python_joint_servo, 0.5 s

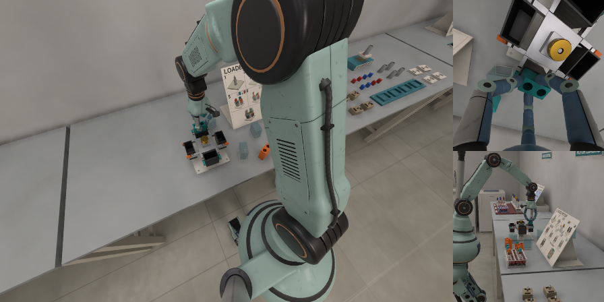R joints -11 22 101 1 51 -77, 472 99 148, -1 3 -100, 4 100 3, 26, tips 0 -19 145, 19 11 146, -19 11 146. Torso joints 291. Base. Camera 32 182 665, 45 -21 -87, -42 -91 0
arm.servo_j([-0.191, 0.378, 1.765, 0.009, 0.882, -1.344])
arm.gripper.move(0.026)
arm.move_thumb(0.000, -0.019, 0.145)
arm.move_index(0.019, 0.011, 0.146)
arm.move_middle(-0.019, 0.011, 0.146)
torso.move(0.291)
base.move(0.000, 0.000, 0.000)

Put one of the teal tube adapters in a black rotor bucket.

arm.servo_j([-0.189, 0.391, 1.788, 0.012, 0.834, -1.349])
arm.gripper.move(0.011)
arm.move_thumb(0.000, -0.008, 0.140)
arm.move_index(-0.002, 0.003, 0.135)
arm.move_middle(0.001, 0.002, 0.135)
